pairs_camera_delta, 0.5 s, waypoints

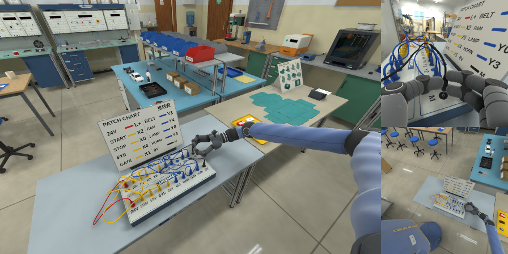R 15 126 909, -94 33 -1, -22 -60 76, 3, tips 0 -13 159, 15 11 160, -15 14 161. Base. Head -13 38. Camera 751, 0 -78 -62

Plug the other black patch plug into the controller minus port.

position x=-1 y=+4 z=+1 rotation rx=-0.6 ry=-0.3 rz=+0.4 grip=-3 thumb thumb_x=+0 thumb_y=+11 thumb_z=-7 index index_x=+0 index_y=-7 index_z=-4 middle middle_x=+0 middle_y=-11 middle_z=-6 | base forward=+0 left=+0 turn_left=+0.0
